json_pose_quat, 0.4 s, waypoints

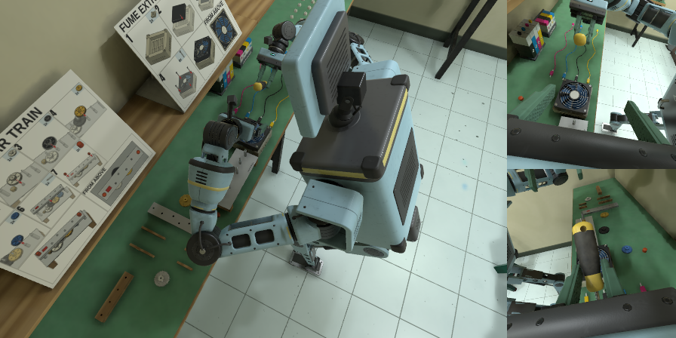R 457 -193 1017, 0 87 -50, 100 0 0, 30. L 407 41 1085, -1 -79 -61, -100 0 1, 110. Base. Camera 119 595 1892, 21 -43 -88, -90 -43 0
{"right": {"position": [0.457, -0.193, 1.017], "rotation": [0.355, -0.611, -0.612, -0.354], "gripper": 0.030}, "left": {"position": [0.407, 0.041, 1.085], "rotation": [0.314, 0.634, -0.635, 0.309], "gripper": 0.110}, "base": [0.000, 0.000, 0.000]}

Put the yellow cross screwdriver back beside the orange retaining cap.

{"right": {"position": [0.457, -0.193, 0.975], "rotation": [0.355, -0.611, -0.612, -0.355], "gripper": 0.000}, "left": {"position": [0.406, 0.041, 1.042], "rotation": [0.314, 0.633, -0.636, 0.310]}}
